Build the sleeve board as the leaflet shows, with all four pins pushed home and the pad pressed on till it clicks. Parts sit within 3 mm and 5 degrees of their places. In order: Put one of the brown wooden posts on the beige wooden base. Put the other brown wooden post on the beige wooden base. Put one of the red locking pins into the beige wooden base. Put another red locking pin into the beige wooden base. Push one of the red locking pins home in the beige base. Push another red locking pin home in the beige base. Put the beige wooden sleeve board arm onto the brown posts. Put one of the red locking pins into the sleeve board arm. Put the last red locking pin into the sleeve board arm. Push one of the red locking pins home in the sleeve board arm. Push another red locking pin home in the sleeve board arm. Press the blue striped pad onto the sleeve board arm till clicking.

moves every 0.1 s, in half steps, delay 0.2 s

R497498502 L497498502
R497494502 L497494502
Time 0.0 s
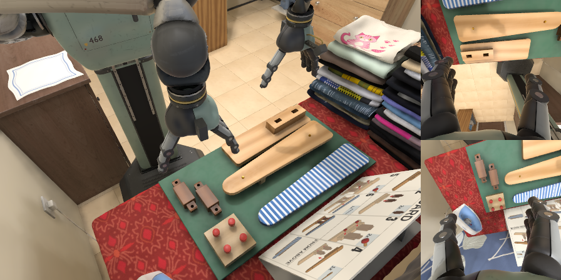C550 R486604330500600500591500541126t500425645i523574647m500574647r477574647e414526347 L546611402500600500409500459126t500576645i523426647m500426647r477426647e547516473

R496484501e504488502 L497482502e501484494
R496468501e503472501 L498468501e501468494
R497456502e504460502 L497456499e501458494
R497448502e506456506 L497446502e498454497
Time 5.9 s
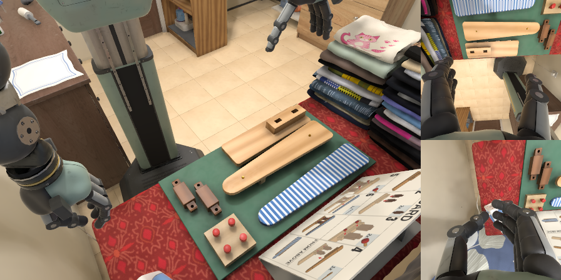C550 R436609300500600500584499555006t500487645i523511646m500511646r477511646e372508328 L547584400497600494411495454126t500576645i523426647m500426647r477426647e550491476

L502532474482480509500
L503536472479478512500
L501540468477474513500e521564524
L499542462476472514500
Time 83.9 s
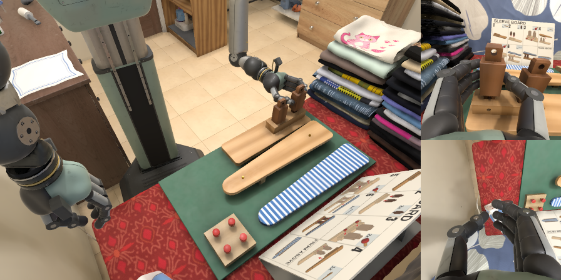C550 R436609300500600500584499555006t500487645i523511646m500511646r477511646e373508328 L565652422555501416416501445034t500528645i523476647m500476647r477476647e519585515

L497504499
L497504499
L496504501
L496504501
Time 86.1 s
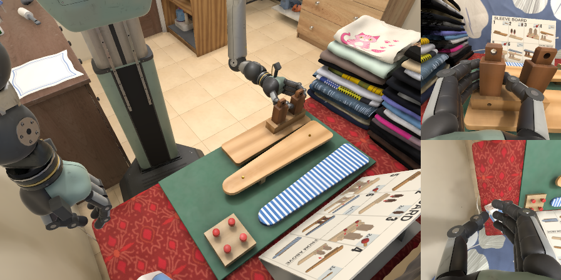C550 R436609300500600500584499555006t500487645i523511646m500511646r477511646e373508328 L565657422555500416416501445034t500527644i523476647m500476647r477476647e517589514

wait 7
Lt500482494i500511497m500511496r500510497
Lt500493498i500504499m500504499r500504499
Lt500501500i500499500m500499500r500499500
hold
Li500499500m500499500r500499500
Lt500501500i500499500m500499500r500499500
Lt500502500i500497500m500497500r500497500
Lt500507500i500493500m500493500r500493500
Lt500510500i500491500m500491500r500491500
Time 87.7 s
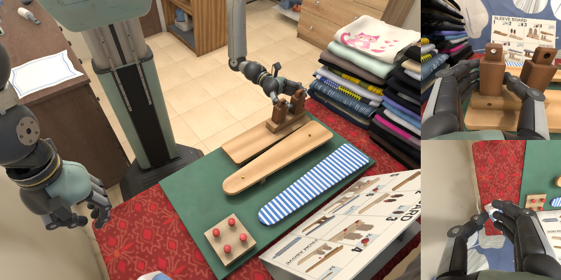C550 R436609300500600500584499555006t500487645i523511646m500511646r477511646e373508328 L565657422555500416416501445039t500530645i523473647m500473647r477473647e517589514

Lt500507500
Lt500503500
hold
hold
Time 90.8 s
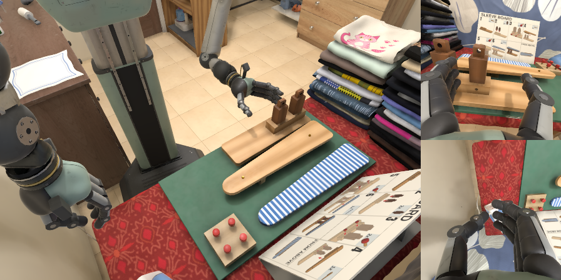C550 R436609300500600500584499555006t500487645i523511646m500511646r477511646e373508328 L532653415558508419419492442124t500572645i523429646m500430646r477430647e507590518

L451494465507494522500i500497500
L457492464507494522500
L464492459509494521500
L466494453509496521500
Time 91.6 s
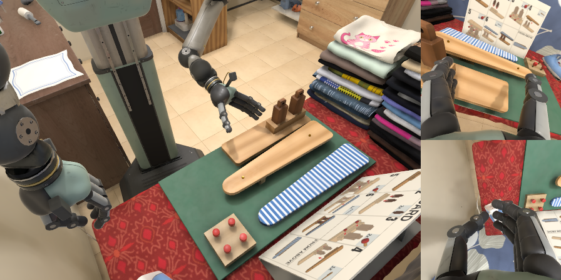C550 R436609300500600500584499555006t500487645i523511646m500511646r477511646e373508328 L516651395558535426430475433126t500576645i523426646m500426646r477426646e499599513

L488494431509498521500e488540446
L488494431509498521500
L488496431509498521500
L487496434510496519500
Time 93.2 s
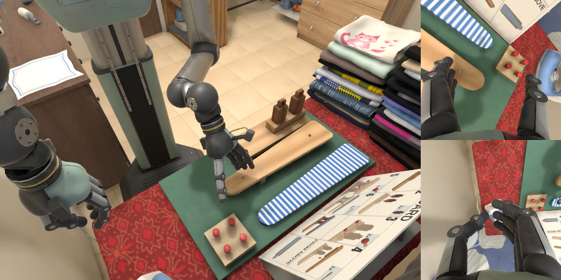C550 R436609300501600500584499555006t500487645i523511646m500511646r477511646e372508328 L505650340528585455459468414126t500576645i523426646m500426646r477426646e489620446

L492496459519494518500
L495496463521492517500
L494498466521492517500
L495502467521492517500
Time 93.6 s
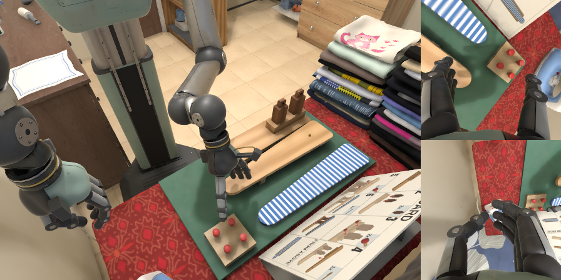C550 R436609300501600500584499555006t500487645i523511646m500511646r477511646e372508328 L504650330518594470468477408126t500576645i523426646m500426646r477426646e493614427

L495504470523492516500
L497504473522492514500
L497504478520494513500
L498504482518494512500
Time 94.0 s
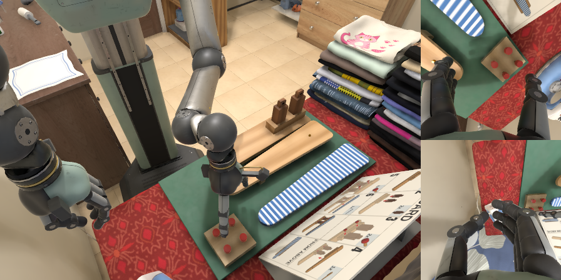C550 R436609300501600500584499555006t500487645i523511646m500511646r477511646e372508328 L503652324508599487475489404126t500576645i523426646m500426646r477426646e491607412

L498502487516494509500
L498500494513496508500
L501498497
hold
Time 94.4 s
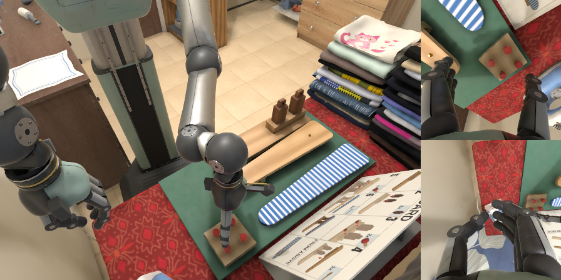C550 R436609300501600500584499555006t500487645i523511646m500511646r477511646e372508328 L502653320500600499480500402126t500576645i523426646m500426646r477426646e488600403

L501498504500500500500
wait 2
Li500496498r500495498
Li500486493r500486493
Li500482490r500482490
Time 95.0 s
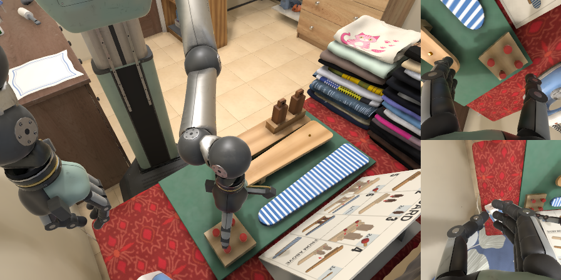C550 R436609300501600500584499555006t500487645i523511646m500511646r477511646e372508328 L502653320500600500480500402126t500576645i523425646m500426646r477425646e488599402

Li500480488r500479487
Li500484489
Li500489492r500491493
Lr500495496
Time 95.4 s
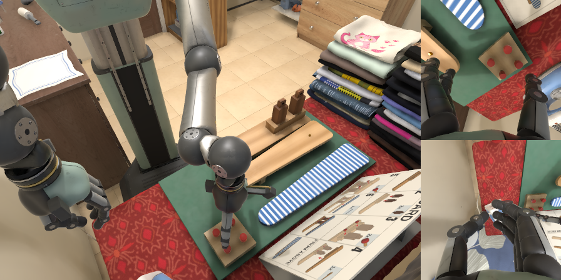C550 R436609300501600500584499555006t500487645i523511646m500511646r477511646e372508328 L502653320500600500480500402126t500576645i523403634m500426646r477403633e488599402

hold
Lt500498500m500502500
L501500502t500495500m500506500
L502504503t500492500m500509500
L502508503t500490499m500510500
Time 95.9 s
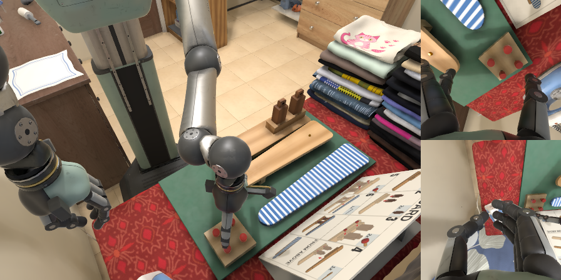C550 R436609300501600500584499555006t500487645i523511646m500511646r477511646e372508328 L502653320500600500480500402124t500572646i523397629m500430647r477397629e488599402

L502510503t500490499m500510500
L502512503t500492499m500510500
L502516503t500493500m500511500
L502516503t500494500m500511500
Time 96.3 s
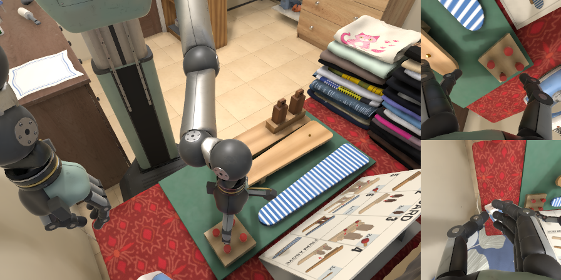C550 R436609300501600500584499555006t500487645i523511646m500511646r477511646e372508328 L503656320500600500480500402103t500562645i523397629m500442647r477398629e486600402

L502514503t500493500m500511500
L502514503t500493500m500511500
L499514503t500492500m500512500
L499516503t500491500m500512500
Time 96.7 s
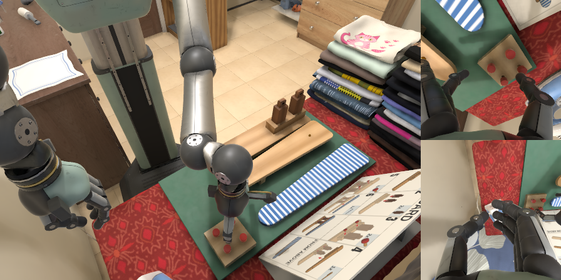C550 R436609300501600500584499555006t500487645i523511646m500511646r477511646e372508328 L503660320500600500480500402082t500555645i523397629m500455647r477398629e484600402

L501516504t500491500m500512500
L501516504t500491500m500512500
L499514503t500491500m500506500
L499514503t500491500m500505500
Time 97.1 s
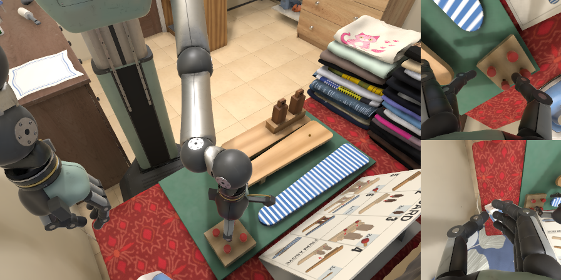C550 R436609300501600500584499555006t500487645i523511646m500511646r477511646e372508328 L503664320500600500480500402059t500546645i523397629m500469647r477398629e482600402

L499512503t500491500m500504500
L501508504t500490500
L502504503t500489500
Lt500497499m500505499
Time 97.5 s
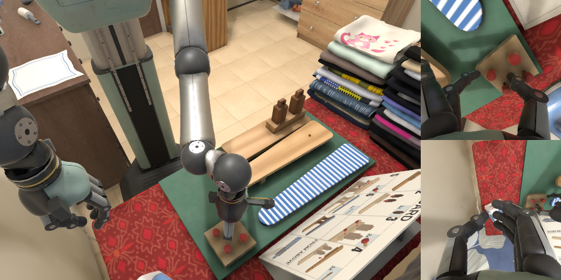C550 R436609300501600500584499555006t500487645i523511646m500511646r477511646e372508328 L503666320500600500480500402044t500536645i523397629m500474647r477398629e481600402

Lt500491497i500502502m500515495r500502502
L499498503t500497500i500500499m500499500r500500499
Lt500497500i500500499m500499500
Lt500498501i500499499m500492502
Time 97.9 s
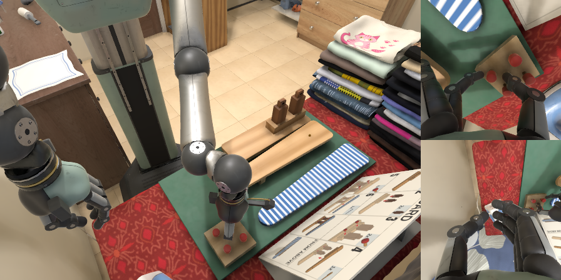C550 R436609300501600500584499555006t500487645i523511646m500511646r477511646e372508328 L503667320500600500480500402027t500528644i523398630m500483644r477399630e480600402

Lr500498498
L502498503i500497498r500498498
L503496505i500497497
Li500498498
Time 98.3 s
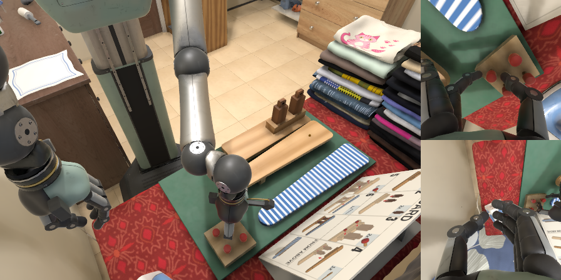C550 R436609300501600500584499555006t500487645i523511646m500511646r477511646e372508328 L503667320500600500480500402033t500526645i523399631m500476646r477402633e480600402

Lr500498498
Lr500495495
hold
Lt500497500m500503500
Lt500495500m500504500
Lt500495500m500504500
Lt500495500m500504500
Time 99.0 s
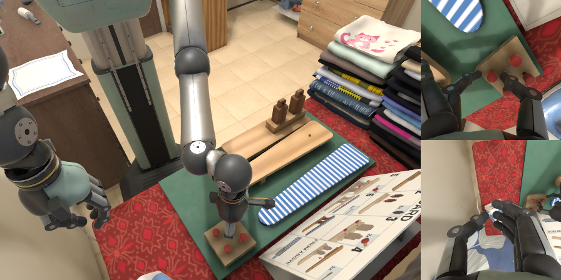C550 R436609300501600500584499555006t500487645i523511646m500511646r477511646e372508328 L503667321500600500480500402029t500524645i523397629m500478646r477402633e481600402

Lt500495500m500504500
Lt500495500m500504500
Lt500495500m500504500
Lt500495500m500504500
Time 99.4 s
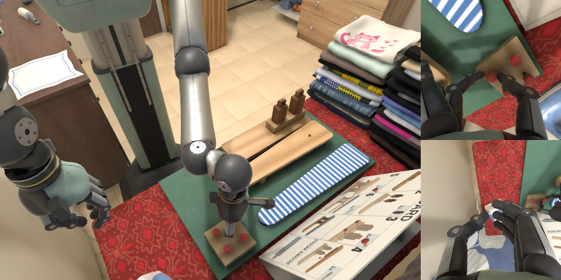C550 R436609300501600500584499555006t500487645i523511646m500511646r477511646e372508328 L503667321500600500480500402018t500518645i523397629m500482646r477402633e481600402

Lt500499500m500501500
Lt500492497i500503502m500512495r500497497
Lt500484493i500506505m500524489r500499500
Lt500479489i500506505m500531483r500503502
Li500506505m500530484r500505504
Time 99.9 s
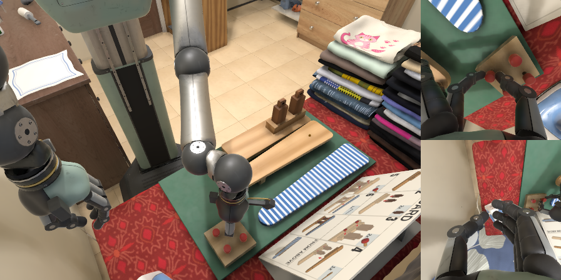C550 R436609300501600500584499555006t500487645i523511646m500511646r477511646e372508328 L503667320500600500480500402014t500516645i523399631m500484646r477402634e481600402

Lt500479490i500506505m500530484r500506505
Li500507505m500531484r500507505
Li500507504
Li500507504
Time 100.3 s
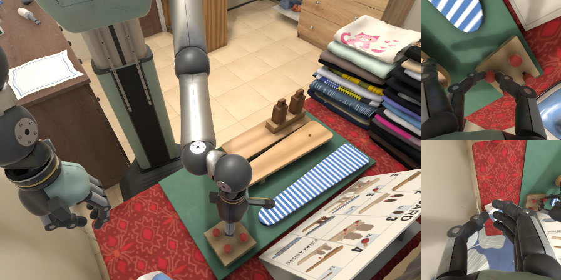C550 R436609300501600500584499555006t500487645i523511646m500511646r477511646e372508328 L503667320500600500480500402012t500515644i523406636m500485646r477405636e481600402

Li500507504r500507504
L501494504i500507504
L501490504i500507504r500507504
L501488502r500507504
